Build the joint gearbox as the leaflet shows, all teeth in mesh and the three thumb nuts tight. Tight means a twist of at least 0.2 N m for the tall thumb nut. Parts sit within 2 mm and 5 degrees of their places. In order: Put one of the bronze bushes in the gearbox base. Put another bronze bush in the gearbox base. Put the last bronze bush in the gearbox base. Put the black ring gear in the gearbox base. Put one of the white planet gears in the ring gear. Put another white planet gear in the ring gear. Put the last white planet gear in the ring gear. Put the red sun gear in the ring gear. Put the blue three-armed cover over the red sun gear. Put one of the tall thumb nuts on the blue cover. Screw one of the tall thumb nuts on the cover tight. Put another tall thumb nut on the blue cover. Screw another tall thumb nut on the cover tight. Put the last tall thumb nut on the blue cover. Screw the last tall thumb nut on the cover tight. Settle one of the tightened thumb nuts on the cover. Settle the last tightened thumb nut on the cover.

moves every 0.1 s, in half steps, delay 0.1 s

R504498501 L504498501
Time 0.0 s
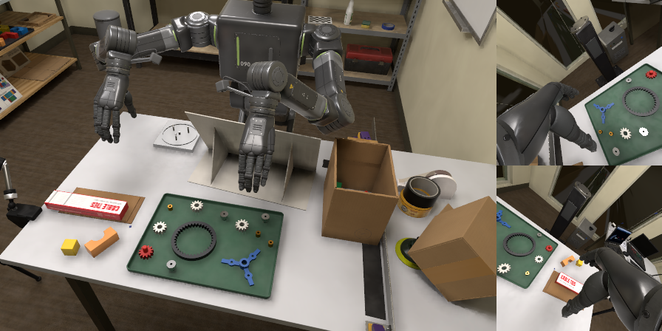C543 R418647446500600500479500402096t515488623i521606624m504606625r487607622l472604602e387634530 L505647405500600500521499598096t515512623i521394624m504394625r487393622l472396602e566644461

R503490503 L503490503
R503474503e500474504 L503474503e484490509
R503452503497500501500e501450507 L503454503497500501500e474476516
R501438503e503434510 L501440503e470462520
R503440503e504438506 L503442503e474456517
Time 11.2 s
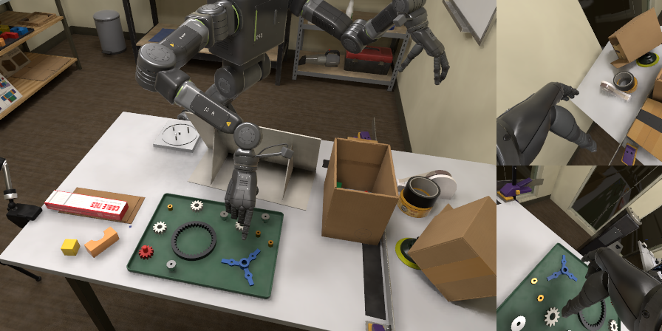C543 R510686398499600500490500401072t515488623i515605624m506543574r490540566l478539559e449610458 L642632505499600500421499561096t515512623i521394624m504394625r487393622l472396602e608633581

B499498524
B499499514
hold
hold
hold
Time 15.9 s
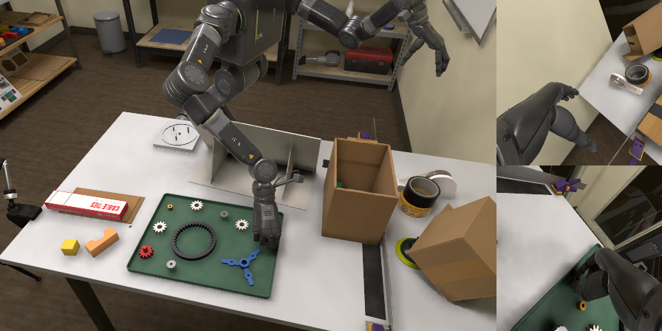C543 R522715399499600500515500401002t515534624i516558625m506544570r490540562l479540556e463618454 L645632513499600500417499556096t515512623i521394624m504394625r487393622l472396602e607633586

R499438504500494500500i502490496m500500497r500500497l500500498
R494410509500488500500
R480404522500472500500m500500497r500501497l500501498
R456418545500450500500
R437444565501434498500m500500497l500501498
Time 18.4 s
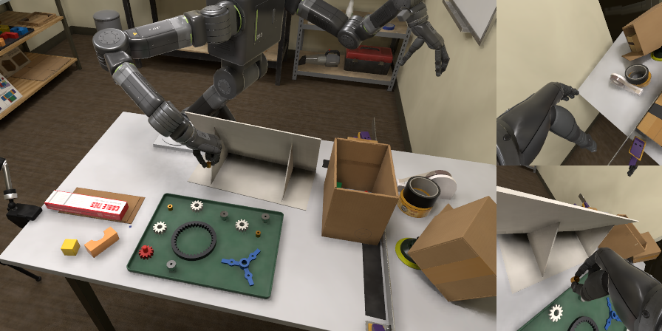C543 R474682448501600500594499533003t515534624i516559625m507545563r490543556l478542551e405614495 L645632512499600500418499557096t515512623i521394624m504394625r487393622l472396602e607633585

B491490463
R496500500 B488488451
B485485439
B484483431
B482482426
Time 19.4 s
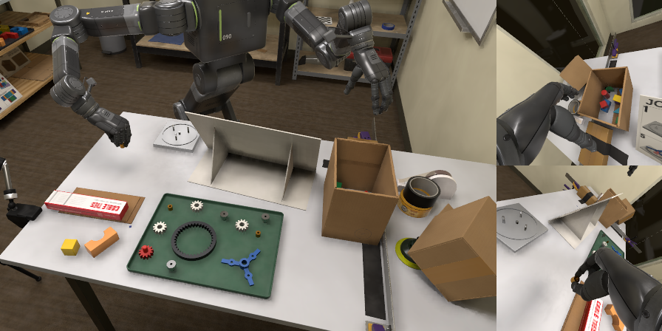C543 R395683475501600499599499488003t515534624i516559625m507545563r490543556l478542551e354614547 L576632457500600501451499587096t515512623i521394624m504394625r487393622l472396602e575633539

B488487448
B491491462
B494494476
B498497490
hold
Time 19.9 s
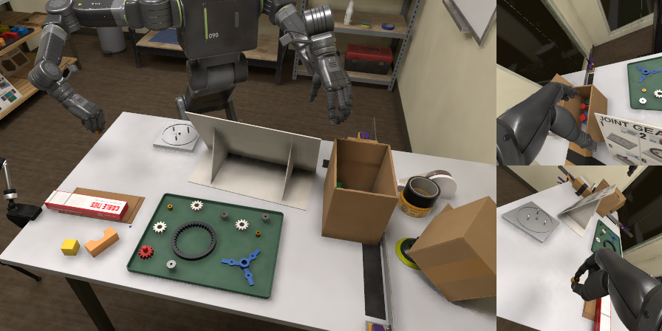C543 R377682489501600499597499476003t515534624i516559625m507545563r490543556l478542551e345614565 L554632448500600500462500593096t515512623i521394624m504394625r487393622l472396602e563633530

hold
hold
hold
hold
hold
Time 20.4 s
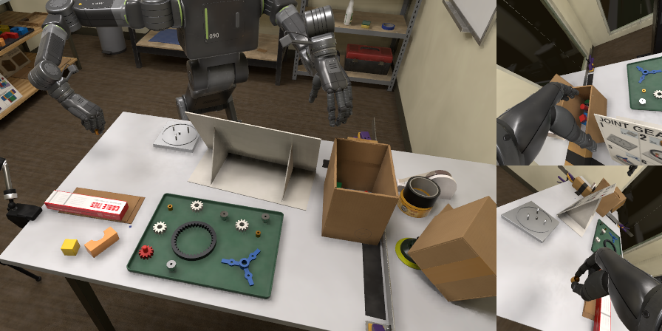C543 R377683488501600499597499476003t515534624i516559625m507545563r490543556l478542551e345614564 L554632448500600501462499593096t515512623i521394624m504394625r487393622l472396602e563633529

hold
hold
R518502509500486500500
R537506519500470500500
R563512532500448500500
R577514540500436500500
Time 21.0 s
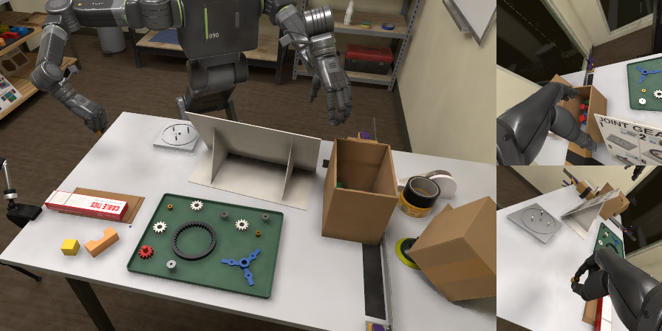C543 R381684490501600499599499488003t515534624i516559625m507545563r490543556l478542551e345613561 L554632448500600501462499593096t515512623i521394624m504394625r487393622l472396602e563633530

R586516543500428500500
R587516546500426500500
R587518546500426500500
R587518546500426500500
R588518544500426500500
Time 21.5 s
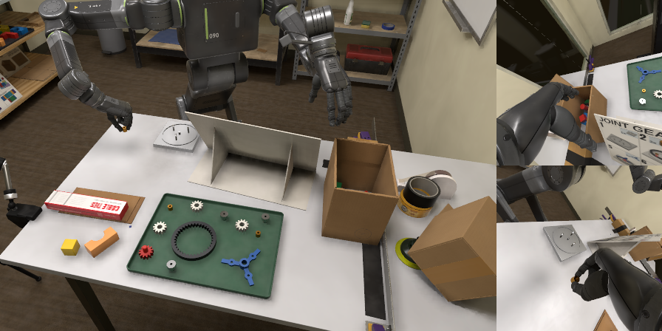C543 R401688500501600499589500546002t515534624i516559625m507545563r490543556l478542551e346612545 L555632448500600501462499593096t515512623i521394624m504394625r487393622l472396602e563633529

R588518544500424500500
R589518547500424500500
R589518547500424500500
R589518547500426500500
R586522548500428500500e588504363
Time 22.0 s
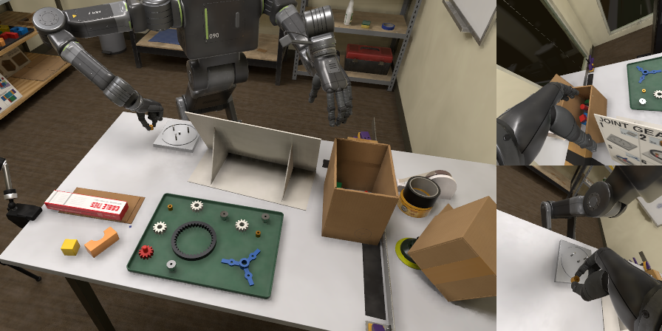C543 R422693511500600500546500589002t515534624i516559625m507545563r490543556l478542551e356612517 L555632448500600501462499593096t515512623i521394624m504394625r487393622l472396602e563633529

R574530541500436500500
R556534531500448500500
R535534521501468498500
R517526511501484498500
R503518503
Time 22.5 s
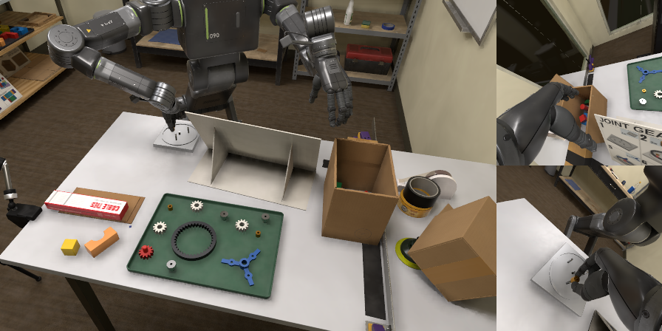C543 R436701518500600500504500600002t515534624i516559625m507545563r490543556l478542551e373615497 L555632448500600501462499593096t515512623i521394624m504394625r487393622l472396602e563633529

R501510503
hold
hold
hold
R501498503
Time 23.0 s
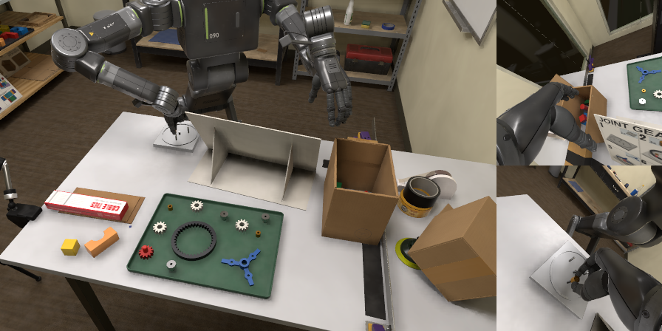C543 R436703518501600500503500600002t515534624i516559625m507545563r490543556l478542551e373615496 L555632448500600501462499593096t515512623i521394624m504394625r487393622l472396602e563633529

R501502507499500502500
R501504507
R502504505
R501502503
R501502503
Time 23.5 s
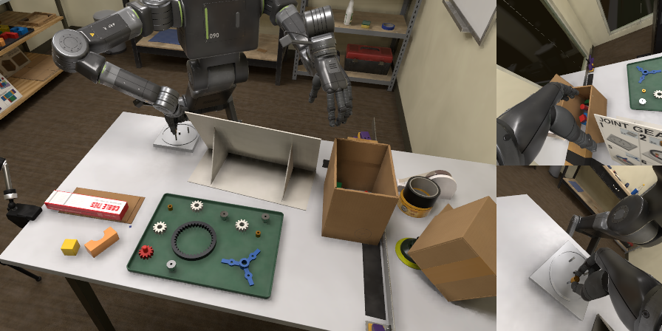C543 R436704519500600500503500600002t515534624i516559625m507545563r490543556l478542551e374616496 L555632448500600501462499593096t515512623i521394624m504394625r487393622l472396602e563633530

R501502503
R501504503
hold
R501504503
R501506503
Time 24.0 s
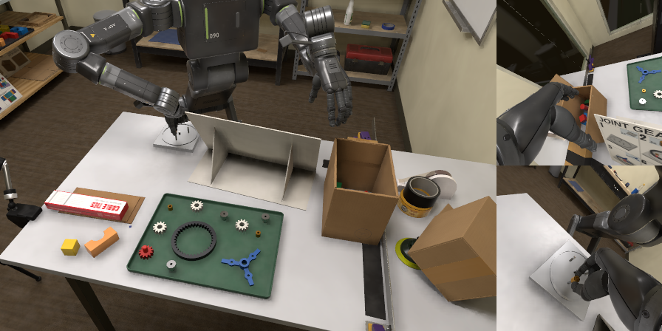C543 R436705519500600500503500600002t515534624i516558625m507545563r490543556l478542551e374616495 L555632448500600501462499593096t515512623i521394624m504394625r487393622l472396602e563633529

R500508500
R499508502t501508498i501492497
R501498503t501507498i501493498
hold
hold
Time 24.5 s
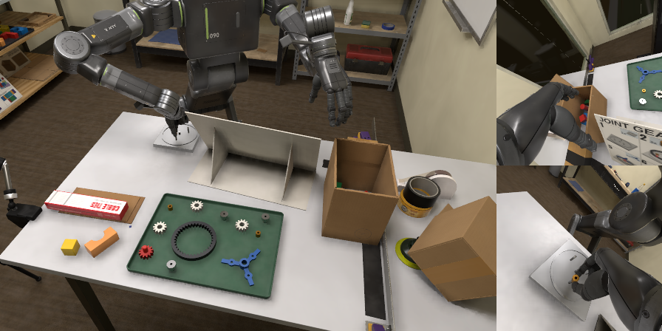C543 R437706519500600500503500600002t514534624i516558625m507545563r490543556l478542551e375617495 L555632448500600501462499593096t515512623i521394624m504394625r487393622l472396602e563633529

hold
hold
Rt501505499i501494498
R499502502m500500501r500500501
R499506502t501506498i501493498l501500501
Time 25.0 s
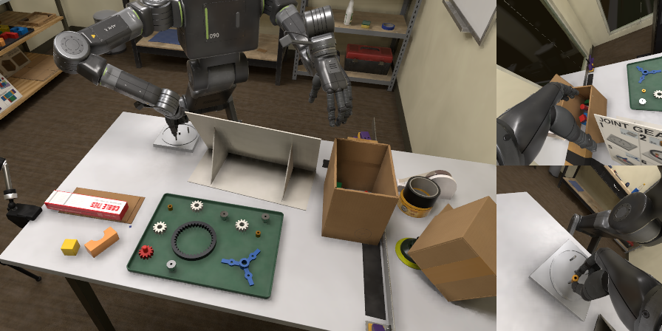C543 R437706519500600500503500600003t514534624i516558625m507545563r490543556l478542551e375617495 L555632448500600501462499593096t515512623i521394624m504394625r487393622l472396602e563633529

R499510502
R501498503t502508497i501492497
Rt502508498r500500499
Rm500500499l500500499
hold
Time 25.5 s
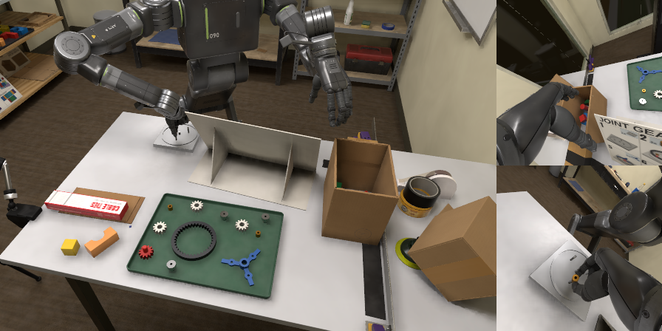C543 R437706519500600500503500600002t514534624i516558625m507545563r490543556l478542552e375617495 L555632448500600501462499593096t515512623i521394624m504394625r487393622l472396602e563633529

hold
Ri501493498
Rt502507498i501494498
R502500501m500500501l500500501
hold
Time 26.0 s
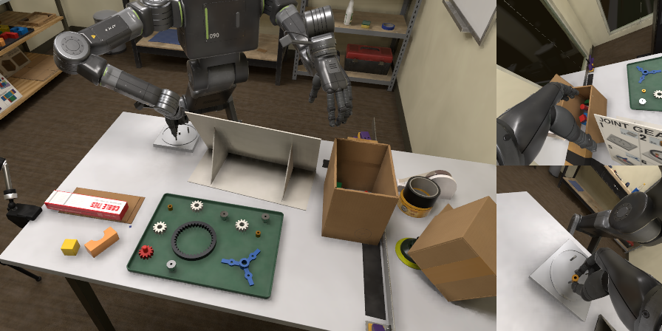C543 R437706519500600500503500600003t515534624i516558625m507545563r490543556l478542551e375617495 L555632448500600501462499593096t515512623i521394624m504394625r487393622l472396602e563633529

R502500501t501506498r500500501
R502500501500498500500
R501500503500494500500
hold
R499500504500502500500
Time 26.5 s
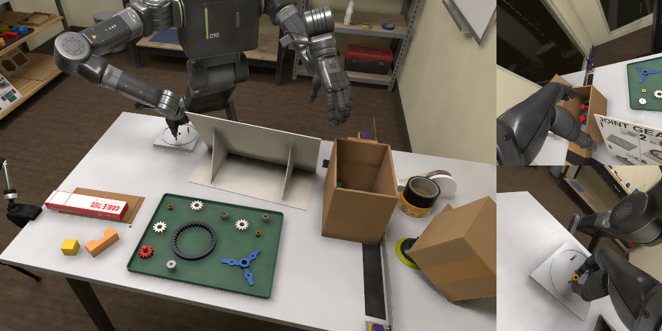C543 R437707519500600500501500600003t515534624i516558625m507545563r490543557l478542552e376617494 L555632448500600501462499593096t515512623i521394624m504394625r487393622l472396602e563633529

R497500503500508500500
R497500501500510500500
Rt501508498i501491497r500500499
R502500501500498500500t502510498i502490497
Rt502511497i502488496l501500499
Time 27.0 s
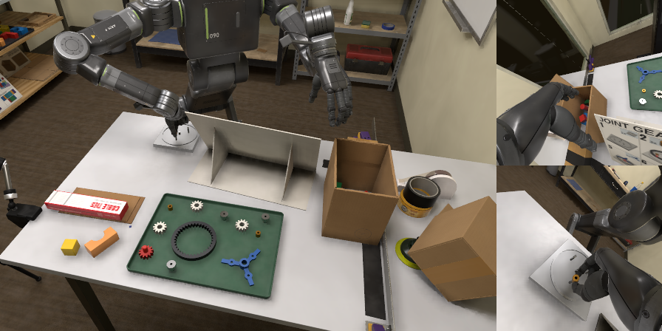C543 R436707519500600500506500600002t514534624i516558625m507545563r490543556l478542552e374617496 L555632448500600501462499593096t515512623i521394624m504394625r487393622l472396602e563633529

Rt502513496i502486495m500500499
Rt502514495i502485494
Rt503515495i503484494
Rt503514495
Rt503515495
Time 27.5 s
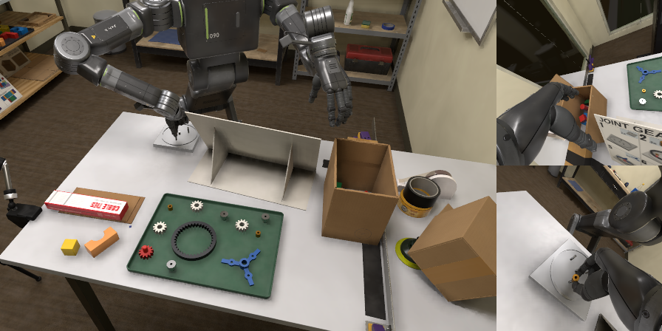C543 R437707519500600501504499600001t514535624i516558625m507545563r490543556l478542551e375617495 L555632448500600501462499593096t515512623i521394624m504394625r487393622l472396602e563633529

R500504504
R500508504
R500510504
R499512504
R499512504
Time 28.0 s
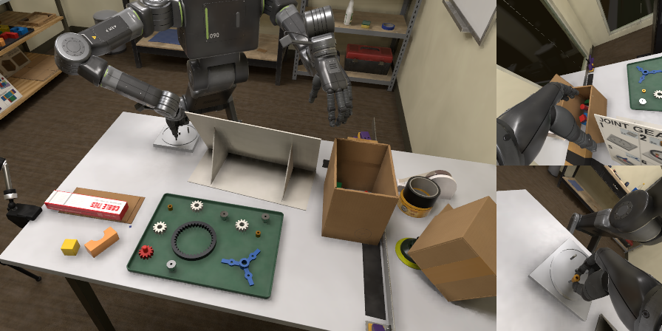C543 R437708519500600500504500600001t513535623i516558625m507545562r490543556l478542551e375618495 L555632448500600501462499593096t515512623i521394624m504394625r487393622l472396602e563633529

R499512502
R499510502
R497512501
R497514501
R499496502
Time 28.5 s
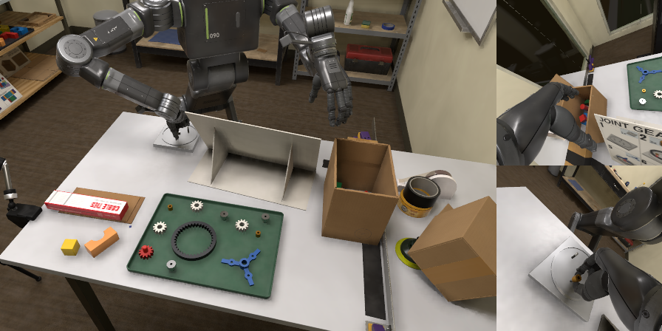C543 R437710519501600500504499600000t512536623i517557625m507545562r490543556l478542551e376619494 L555632448500600501462499593096t515512623i521394624m504394625r487393622l472396602e563633529

R501488503
hold
hold
hold
Rt504503499i501493497m500500501l500500501
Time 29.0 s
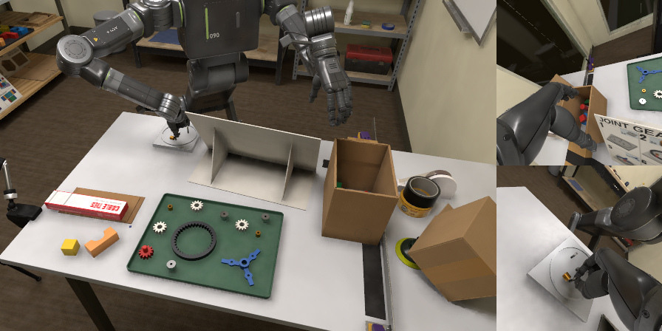C543 R438710519500600501504499600000t513545620i517551623m507545562r490543556l478542551e376619494 L555632448500600501462499593096t515512623i521394624m504394625r487393622l472396602e563633529

R497496501t503494501i499503500m500500504r500499502l500500503
R497494501t502484503i498514502m500499508r500498507l501498506
R497492501t502480504i498518503r500498505l501498506
R500486500t503482503l500499503
R502480501t501492501m499500502r500500502l500500502
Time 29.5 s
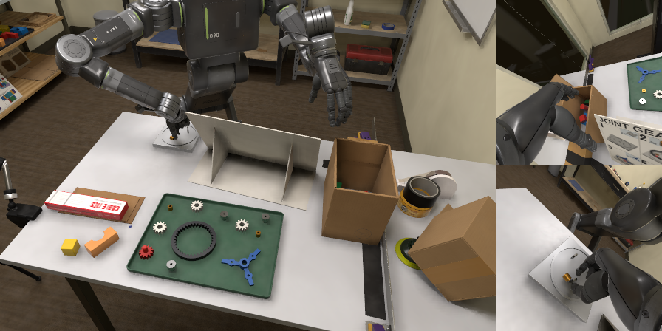C543 R437708519500600501504499600015t515526624i515568626m507544570r490540562l479540557e376619495 L554632448500600501462499593096t515512623i521394624m504394625r487393622l472396602e563633529

R503466503t500498500m499500502r500500502l500500502
R501456503t500501500m500500502r500500502
R501456503m500500502r500500502l500499501
R499464502m500500502r500500502
R501478503
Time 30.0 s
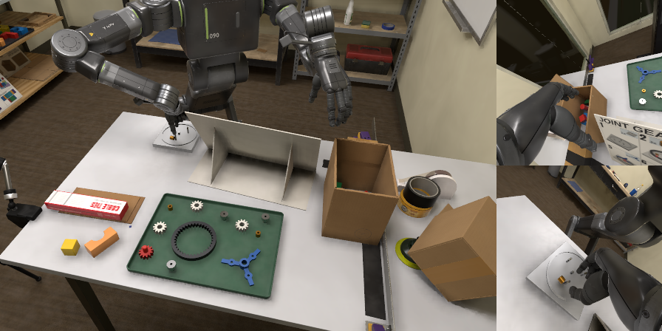C543 R437700519500600500504500600018t515524624i515570626m506544573r490540565l478539559e373615497 L555632448500600501462499593096t515512623i521394624m504394625r487393622l472396602e563633529

R501486503
hold
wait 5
R501500503
hold
hold
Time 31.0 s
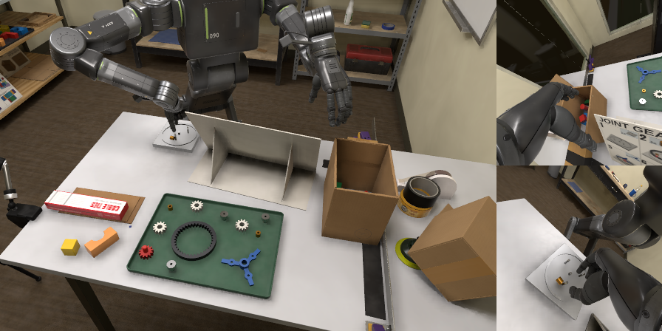C543 R437699519500600501504499600018t515524624i515570626m506544574r490540566l478539559e372615497 L555632448500600501462499593096t515512623i521394624m504394625r487393622l472396602e563633529

hold
R490496503497510486500t500502500i500498500
R478494506493520469500t500504499i500494498
R466496510488530454500t500502500i500498499
R462502513489534448500
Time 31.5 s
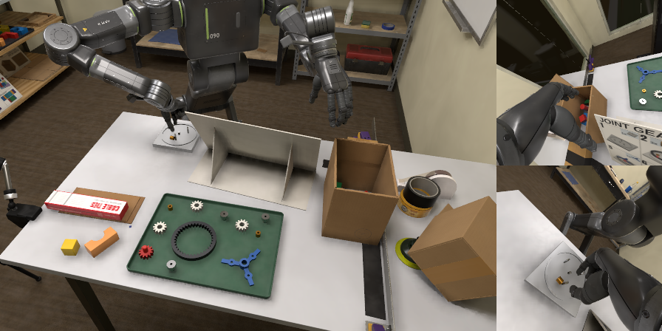C543 R435698520516599496515502599013t515527624i515566625m506544574r490540566l478539559e360614510 L555632448500600501462499593096t515512623i521394624m504394625r487393622l472396602e563633529

R467522513489536446500
R474540511490532451500
R483546506490522466500
R491536501492512482500
R498522499497504492500
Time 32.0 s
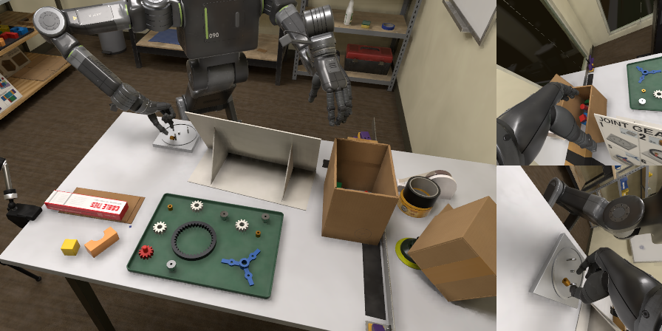C543 R430706521545587482537500593014t515526624i515567625m506544574r490540566l478539559e350611530 L555632448500600501462499593096t515512623i521394624m504394625r487393622l472396602e563633530

R500512500500502496500
hold
hold
hold
R508506501
R513512501
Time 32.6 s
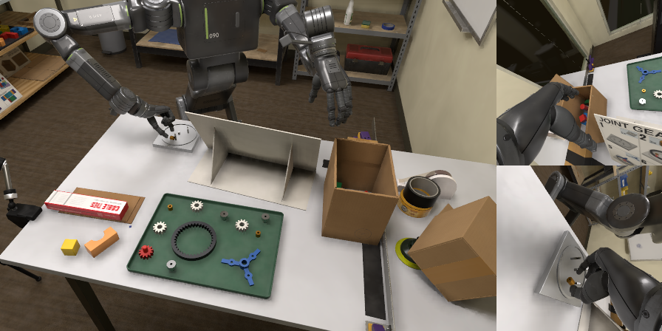C543 R430707521547586481537500593014t515526624i515567625m506544574r490540566l478539559e350611528 L555632448500600501462499593096t515512623i521394624m504394625r487393622l472396602e563633530

R513518499
R512518496499500502500
R510514497
R509510499
R504506500
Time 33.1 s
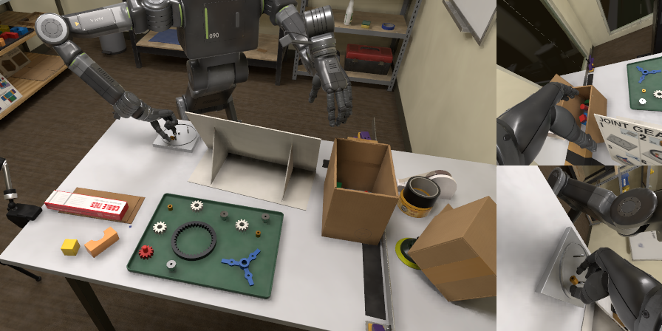C543 R432712520547587481537500593014t515526624i515567625m506544574r490540566l478539559e353613523 L555632448500600501462499593096t515512623i521394624m504394625r487393622l472396602e563633530

R502504501
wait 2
Ri500501500
Rt501505499i500497500m500500499r500500499
Rt501509498i501492499m500500497r500500497l501500497
R502500501t501511498i501490498
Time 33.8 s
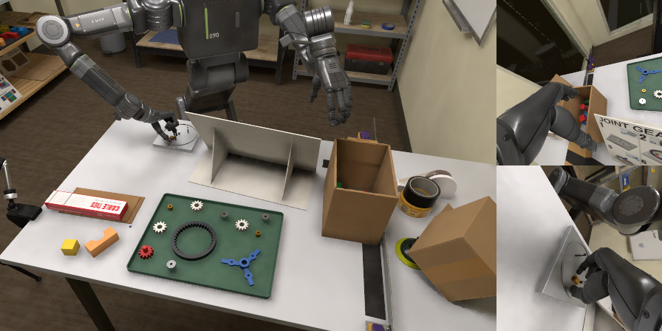C543 R432712520547586481537500593011t515529624i515567625m506544573r490540565l478539559e353614522 L555632448500600501462499593096t515512623i521394624m504394625r487393622l472396602e563633530

Rt501509498i501491498m500500497r500500497
R504500501i501494498m500500497r500500497l501501498
Rt501506498i501494498m500500497l501501498
Rm500500497r500500497l500500498
Rm500500497l500500498
